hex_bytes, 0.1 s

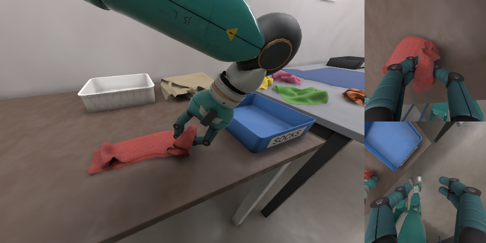R 356 -24 172, 0 100 1, 94 1 -33, 56, tips 0 -37 146, 12 36 147, -12 36 147. L 10 220 234, -42 88 19, 82 47 -32, 0, tips 0 8 145, 12 -10 148, -12 -9 147. Base. Head 8 35. Camera 258, 0 57 82, 100 0 0

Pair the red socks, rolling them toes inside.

8008008008008008008E88008008008008008008008008008028127FE8D4817823FFF800800800800800800800800800800800800800800
